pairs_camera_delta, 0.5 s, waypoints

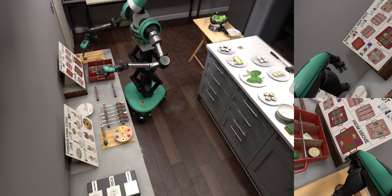R -615 -457 2195, 0 68 73, -54 62 -58, 70, tips 15 -11 123, 15 105 124, 6 43 74, -10 40 66, -21 39 60. L -379 -179 1789, -60 71 35, 78 43 46, 31, tips 15 -24 124, 23 -70 125, 6 -70 125, -10 -40 66, -22 -38 59. Base. Camera 1435, 0 -67 -74

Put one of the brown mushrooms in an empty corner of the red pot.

R: position x=-40 y=+5 z=+61 rotation rx=-0.1 ry=+0.0 rz=+0.0 grip=-27 thumb thumb_x=+0 thumb_y=+19 thumb_z=-5 index index_x=+0 index_y=-20 index_z=-7 middle middle_x=+0 middle_y=+0 middle_z=-1 ring ring_x=+0 ring_y=+1 ring_z=-1 little little_x=+1 little_y=-1 little_z=+0 | L: position x=+0 y=-1 z=+0 grip=-1 thumb thumb_x=+0 thumb_y=+0 thumb_z=+0 index index_x=+0 index_y=+1 index_z=+0 middle middle_x=+0 middle_y=+2 middle_z=+0 ring ring_x=+0 ring_y=+0 ring_z=+0 little little_x=+0 little_y=+0 little_z=+0 | base forward=+0 left=+0 turn_left=+0.0
